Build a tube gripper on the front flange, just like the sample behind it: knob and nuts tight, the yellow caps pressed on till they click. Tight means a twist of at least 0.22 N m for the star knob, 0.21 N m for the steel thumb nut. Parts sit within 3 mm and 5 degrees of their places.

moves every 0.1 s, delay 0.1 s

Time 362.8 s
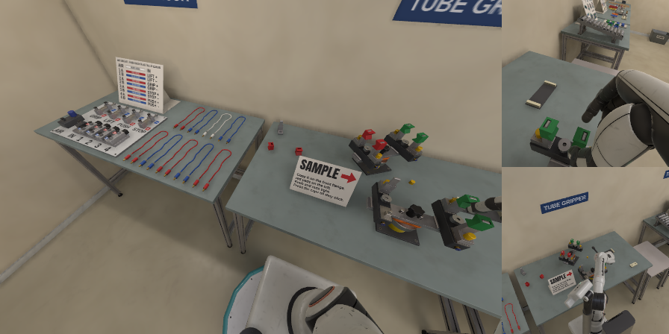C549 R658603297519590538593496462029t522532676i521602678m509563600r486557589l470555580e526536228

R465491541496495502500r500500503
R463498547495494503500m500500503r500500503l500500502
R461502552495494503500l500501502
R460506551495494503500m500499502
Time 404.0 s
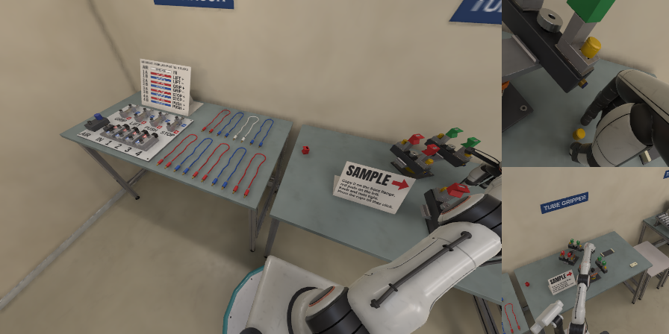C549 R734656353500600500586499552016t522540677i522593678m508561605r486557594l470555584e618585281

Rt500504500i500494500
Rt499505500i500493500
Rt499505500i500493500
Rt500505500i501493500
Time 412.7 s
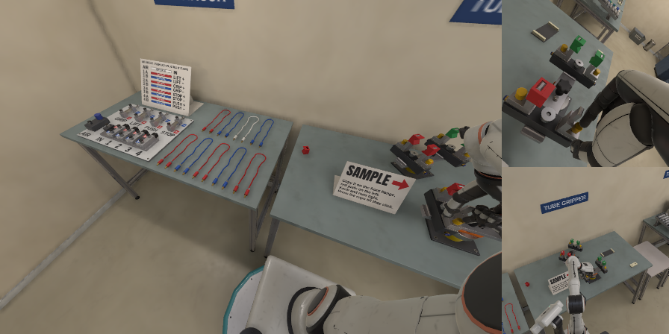C549 R654617301501600500592499460011t521543676i522590678m509561605r486557594l469556584e548532241

R498500500
hold
Ri499499500
hold
hold
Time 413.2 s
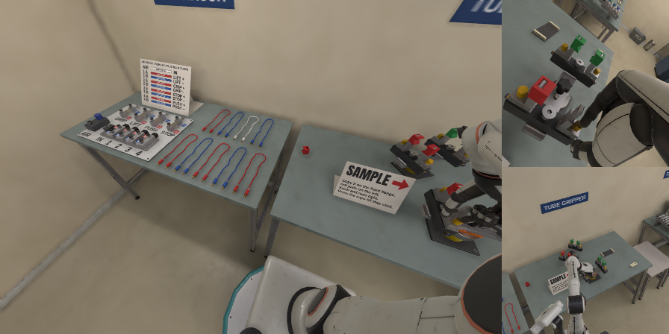C549 R653617301500600500592499461011t521543676i522590678m509561606r486557594l470555585e548532241

hold
R500501499
R500504499
R499506499
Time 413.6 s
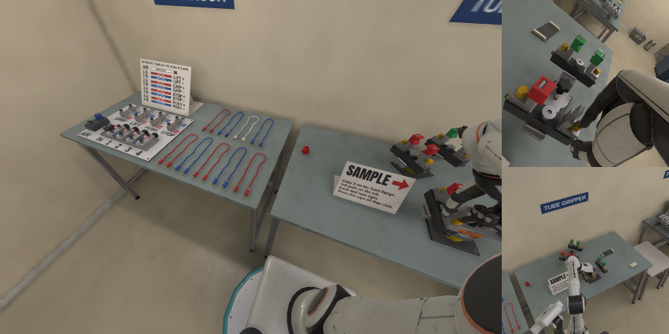C549 R653618301500600500592499461011t521543676i522589678m509561606r486557594l470555585e548532241

R499508500
R498509500
R498509500
R498510500i499502500
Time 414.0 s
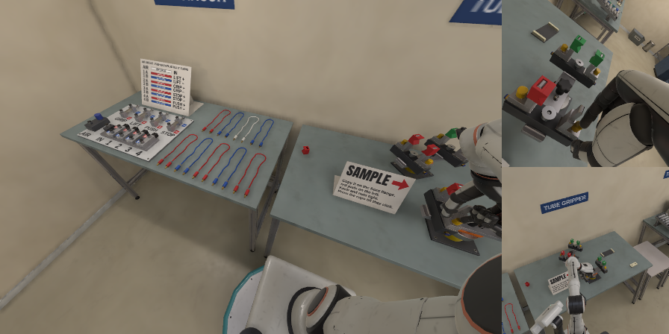C549 R654618301502600500592498461010t521543676i522588678m509561606r486557594l470555585e548532241

hold
R498510499i499502501
hold
R498510500i499503501
Ri499503501
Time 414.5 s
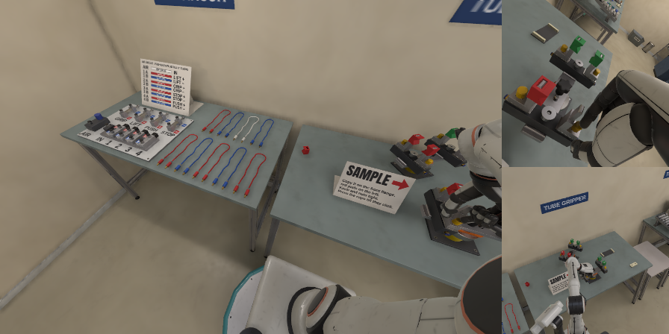C549 R654618301503600500592498461010t521543676i522588678m509562606r486557594l470555585e548532241

Ri499503501
R500500500500500501500t500495500i499509501
R500499499500500502500i499511501
R499494498i499510501
R499481498i500501500
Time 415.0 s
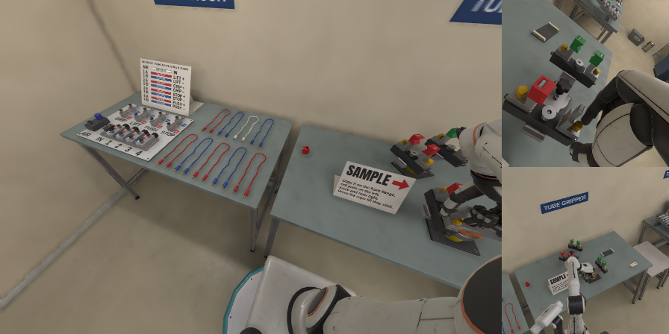C549 R653618301501600499592499461019t521539676i521597679m509562606r486557594l470555585e547532240

R499469499501500501500t500499500i500497499
R498467501
R497472504i500498500
R493480510500498500500
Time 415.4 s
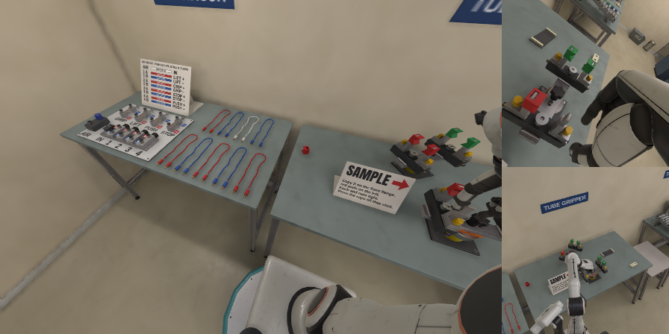C549 R653605301501600501592500461019t521538676i521596678m509562606r486557594l470555585e546532239

R487487517500497500500
R481493525499496500500
R476497535500495500500
R470500543500494501500
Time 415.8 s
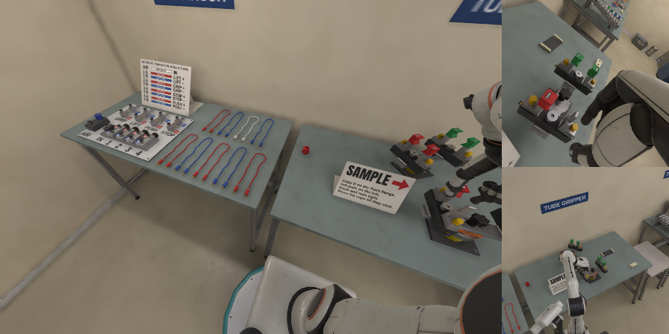C549 R646600310501600500594499465019t521538676i521596678m509561606r486557594l470555585e546532238

R466502547500494501500
R465505551501493501500
R465508552501493502500
R466508549501493502500
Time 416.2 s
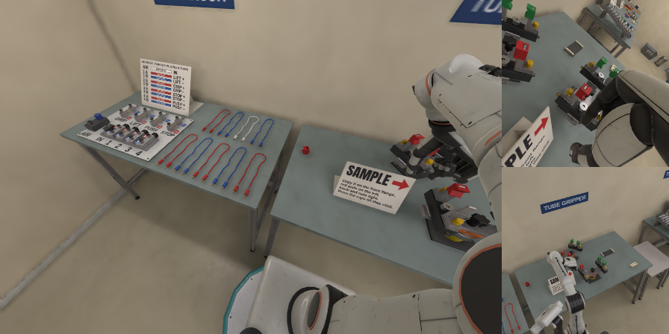C549 R631602331501600500597499474019t521538676i521596678m509561606r486557594l470555585e549532243

R465509549501492502500
R466511549501492501500
R466513551501493501500
R465513550501493502500
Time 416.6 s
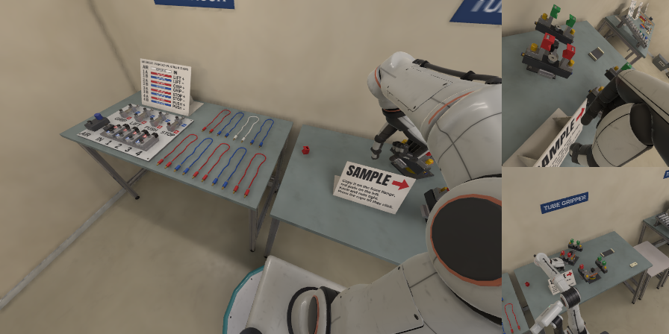C549 R616606353501600499599499485019t521538676i521596678m509561606r486557594l470555585e553533254

R464513548501492502500
R463514546502492501500
R464516546502493501500
R465516547502493501500
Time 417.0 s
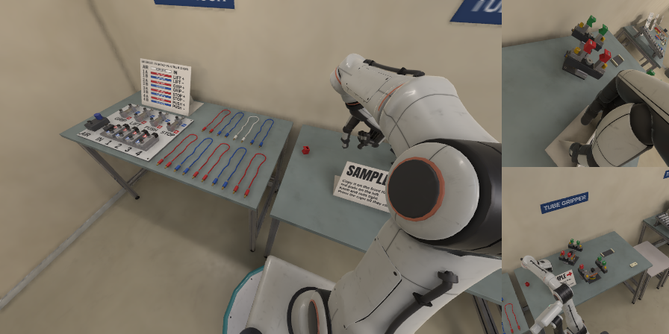C549 R599612375500600499600500496019t521538676i521596678m509561606r486557594l470555585e553536268

R465516548501493501500
R464516548501493501500
R466517545502493501500
R470517542502493501500
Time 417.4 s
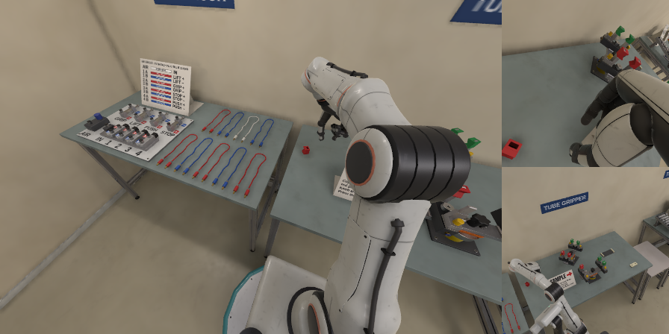C550 R586618393500600498600500504019t521538676i521596678m509561605r486557594l470555585e550544285

R475517537502494501500
R480517530502496501500
R484517523502497501500
R490518515501497501500
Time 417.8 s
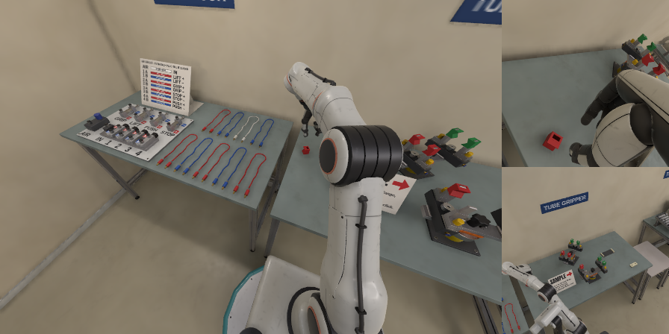C550 R573627411499600499599501513019t521538676i521596678m509561605r486557594l470555585e546553298

R496517508
R500513503
R501508500
hold
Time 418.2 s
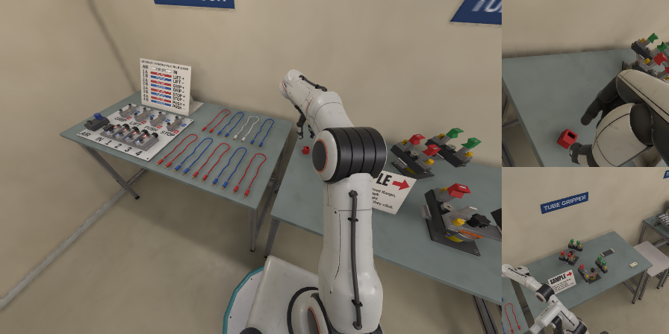C550 R570634414499600499599501515019t521538676i521596678m509561606r486557594l470555585e545557303

hold
hold
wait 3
R501499498
R502498498
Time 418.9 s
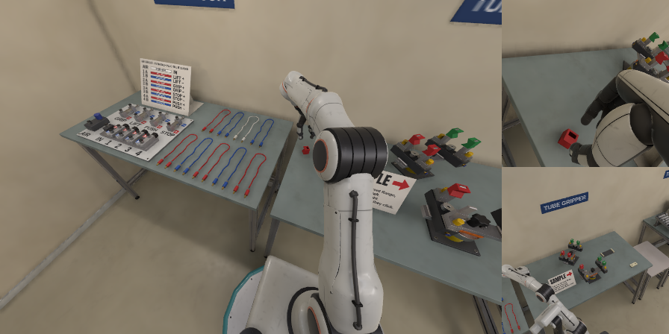C550 R571635414499600499599502515019t521538676i521596678m509561606r486557594l470555585e545557302

hold
hold
hold
R501500498501496500500t500495500i500504499
R502501498501492500500t500492500i500507499
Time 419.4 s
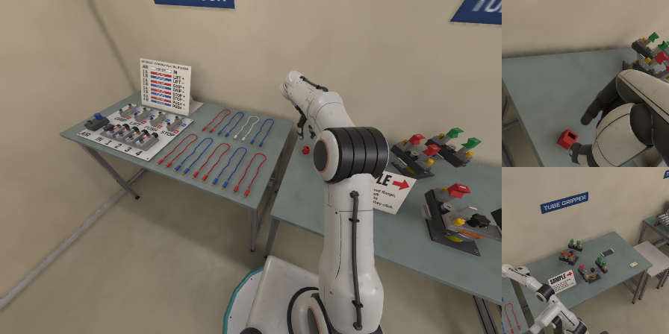C550 R571634414499600499599502515019t521538676i521596678m509561606r486557594l470555585e545557302

R503501497500488500500i500507500
R504502497500483500500
R505502496501476500500
R506502495501471500500
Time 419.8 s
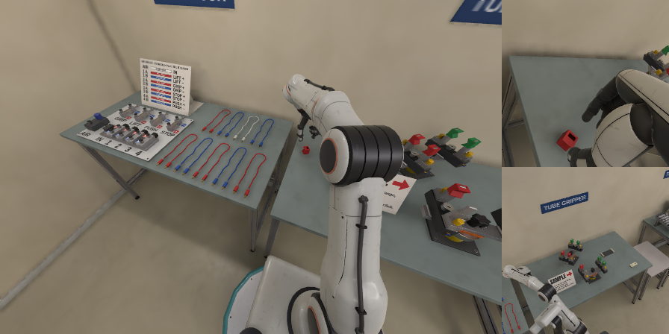C550 R572635414499600499595501530030t521530676i522603678m509562606r486557594l470555585e547552297

R505503495501466500500
R505505495502462501500
R505504495502465501500
R505503496502470501500
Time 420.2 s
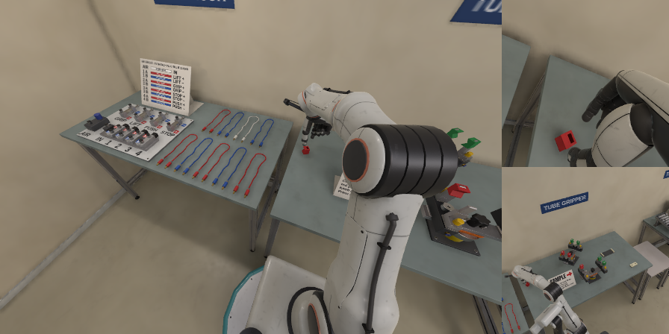C550 R574638412500600498565502576031t521530676i522603678m509562606r486557594l470555585e551544286

R505502497502475501500
R505501497502479501500
R504502497501481501500
R504503497501483501500
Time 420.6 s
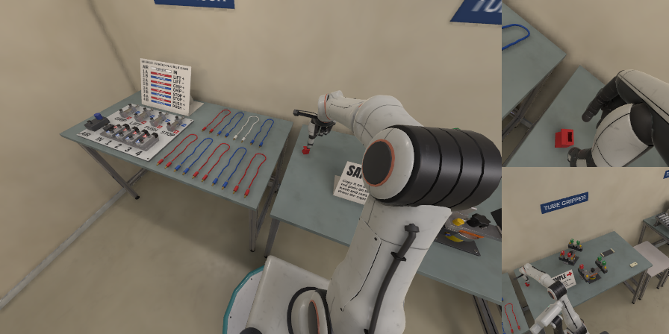C550 R576640411501600499530501595031t521530676i522603678m509562606r486557594l470555585e555542282

R503502497501485502500
R503502497501486502500
R502501498501487501500
R502501498501489501500
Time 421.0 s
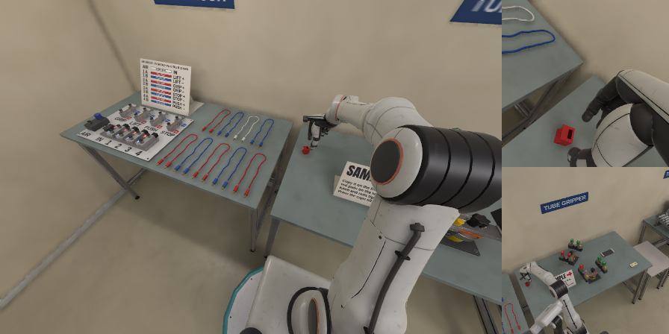C550 R577641410500600500509500600031t521530676i522603678m509562606r486557594l470555585e558543282

R502500498500492501500
R502500498500494501500
R501499499500495501500
R500499499500497501500
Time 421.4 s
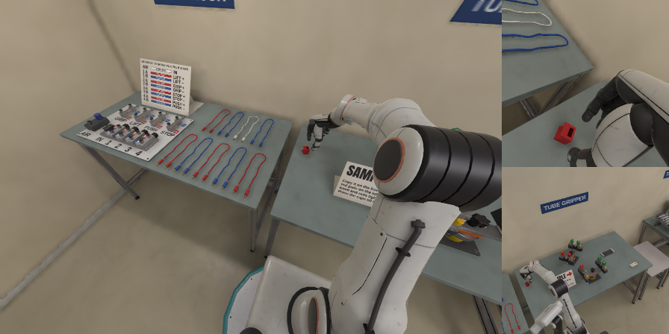C550 R578642410500600500493500600031t521530676i522603678m509562606r486557594l470555585e560544283

hold
hold
hold
R498502501500499500500
R496507504501498500500
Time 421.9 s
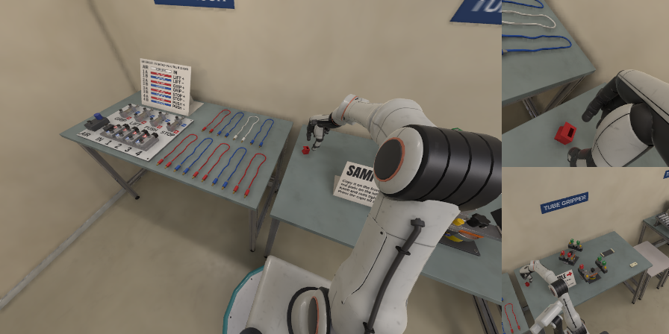C550 R578642410499600500489500599031t521530676i522603678m509562606r486557594l470555585e560544284

R495514505501498500500
R495519504
R496520501500499500500
R499518499
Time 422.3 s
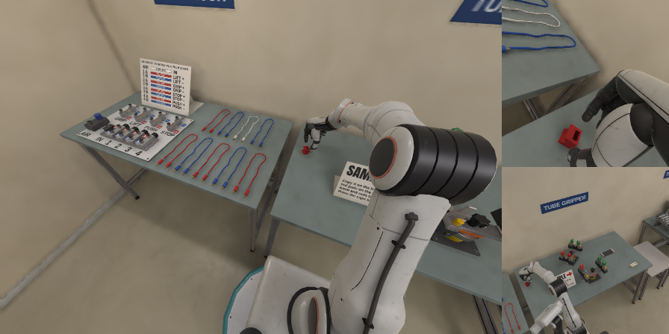C550 R576648412499600501487499599031t521530676i522603678m509562606r486557594l470555585e561546287

R501511499
R501507499
hold
hold
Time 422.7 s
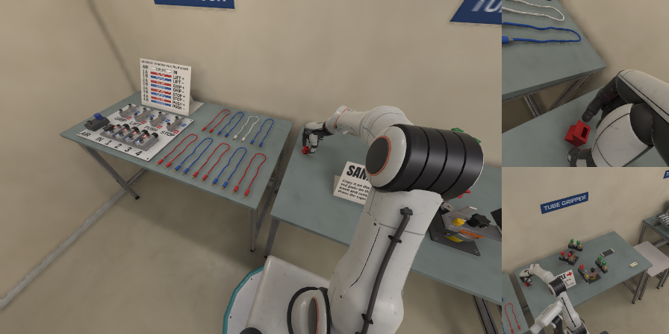C550 R576654412499600500486500599031t521530676i522603678m509562606r486557594l470555585e561547289

hold
R501499499
Rt500503500i499498500
R501499501t500505500i499495500
Rt500505500i500495500
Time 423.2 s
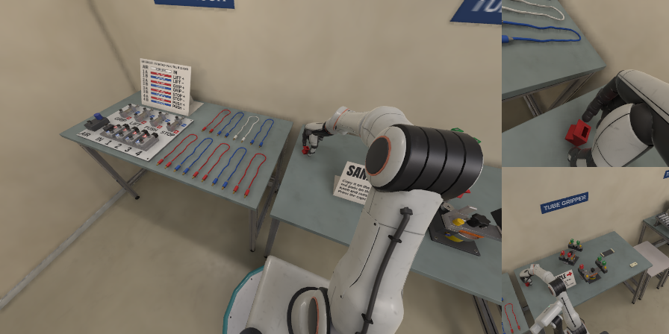C550 R576654413499600500486499599029t521532676i521602678m509561606r486557594l470555585e561547289

Rt500504500i500495500
R500498500t500503500i500495500
Rt500503500i500495500
R500499499t500503500i500494500
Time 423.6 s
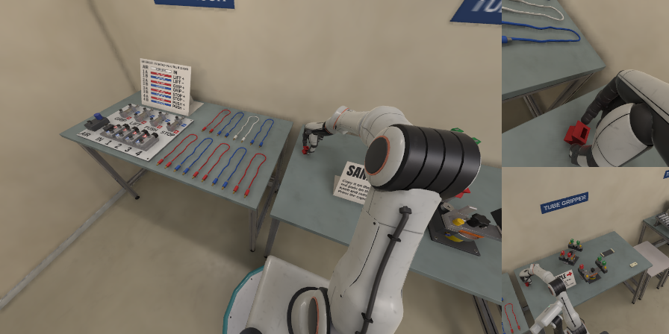C550 R576654413499600501486499599021t521537676i521596678m509561605r486557594l470555585e561548290

Rt500504500i500494500
Rt500504500i500494500
Rt500504500i500494500
Rt500499500i500498499
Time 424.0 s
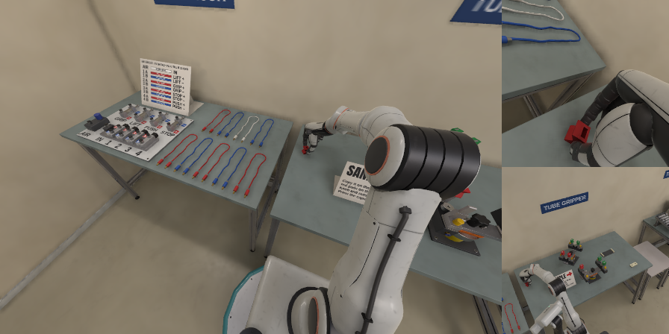C550 R576654413499600500486499599014t521541677i522590679m509561605r486557594l470555585e561548290

Rt500505499i501493498m500500498r500500498l500500499
Rt501512497i502489496m500499495r500500496l501500496
Rt501516496i502486496r500500496
Ri502487496m500500495r500500496l501501496
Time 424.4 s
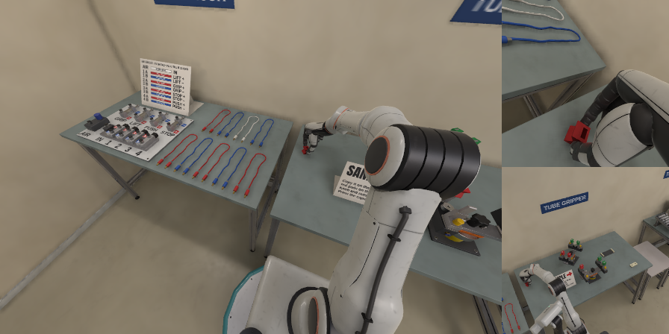C550 R576654413499600500486499599013t521540677i522587678m509561603r486557592l470555583e561548290

R500498499t502516496i502487496m500500495r500500496l501501496
R500494499r500500496
R500489499m500500496r500501496l500501497
R500481499m500500496r500501496l500501497
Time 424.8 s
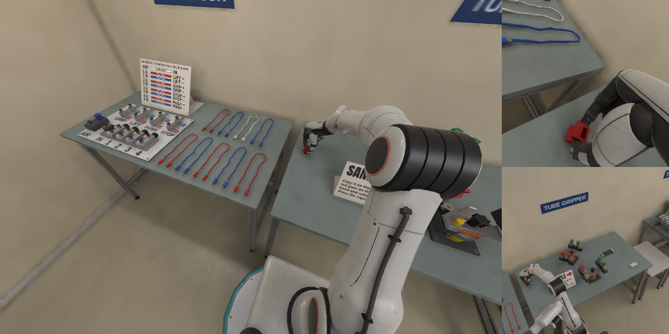C550 R576652413499600501486499599011t521541676i522587678m509561597r486557586l470557577e561548290

R500474499m500500496r500501496l500501497
R500466499m500500496r499501497l500501497
R501460500
R501461499m500502498r499502498l500501498
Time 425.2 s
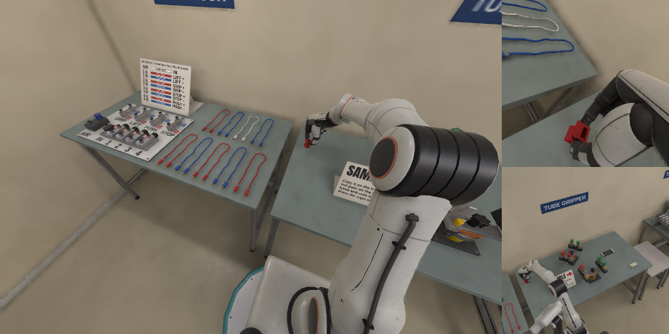C550 R576640413499600501486499599011t521541676i522587678m510561591r486558582l470558573e560545286

R500464498
R500472498m500502498r500502499
R500478499
R500485499r500502499
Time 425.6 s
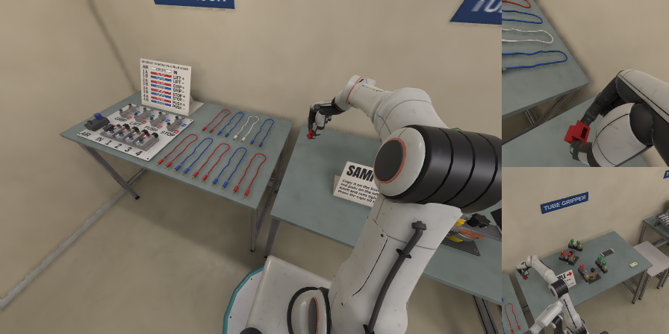C550 R576626413500600501486499599013t521541676i522587678m510564589r486560580l469559572e560543283

R500491499
R500496499
hold
R500499499
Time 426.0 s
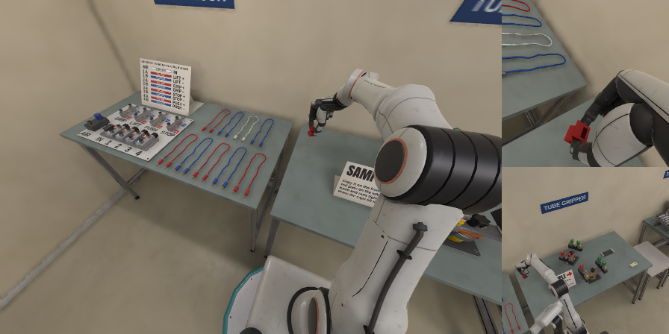C550 R576623413499600501486499599013t521541676i522587678m510564589r486561579l469559572e559543282

hold
B500499500
B500493500
B500482499
B500469499
B500457499
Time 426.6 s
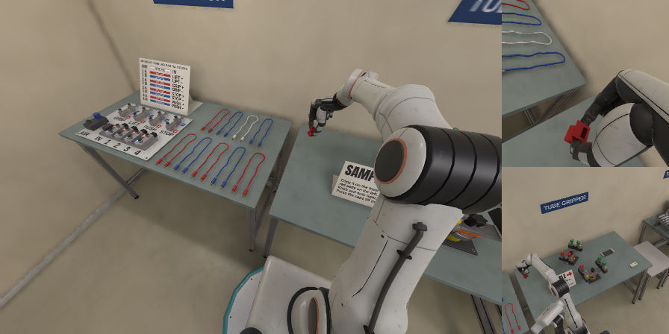C550 R576623413500600500486500599013t521541676i522587678m510564589r486561579l469559572e560543282

B499449499
B499443498
B500439498
B500438498
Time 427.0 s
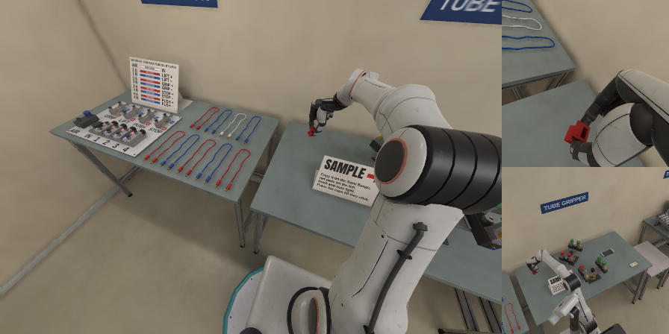C550 R576623413500600500486500599013t521541676i522587678m510564589r486561579l469559572e560543282

B500440498
B499446498
B499454499
B500465499
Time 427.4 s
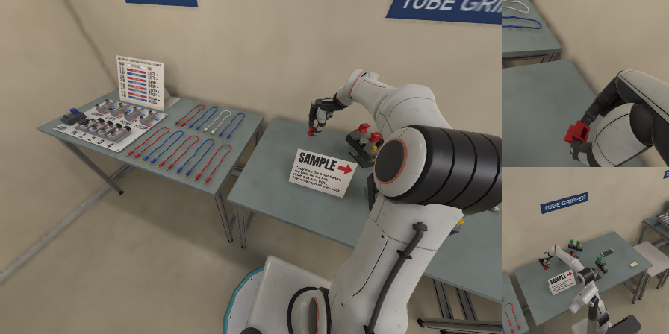C550 R576623413499600501486499599013t521541676i522587678m510564589r486561579l469559572e559543282

B500476499
R499499500500500499500 B500489500
hold
hold
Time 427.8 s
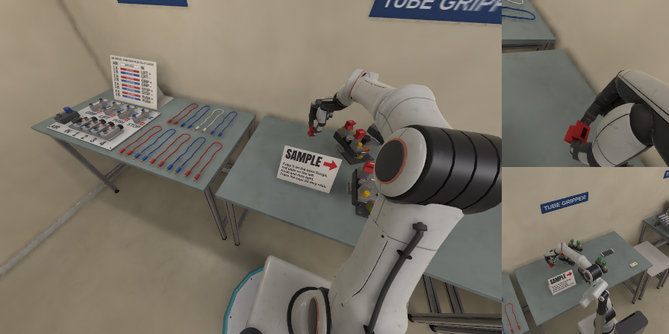C549 R576623413499600501486499599013t521541676i522587678m510564589r486561579l469559572e559543283

hold
hold
hold
hold
R501497496500502500500
